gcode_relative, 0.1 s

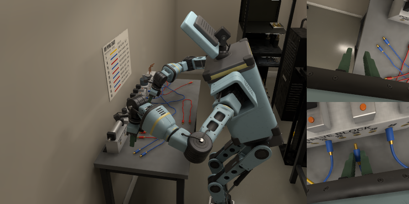R 575 -180 53, 42 2 -91, 5 -100 0, 13. L 486 446 187, 17 0 -99, 2 -100 0, 28. Base. Camera 148 1340 916, 22 -85 -48, -97 -23 -4

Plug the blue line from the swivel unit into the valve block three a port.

T1 G91 G1 X0.0 Y0.0 Z0.0 A0.0 B0.0 C0.0 S0.4
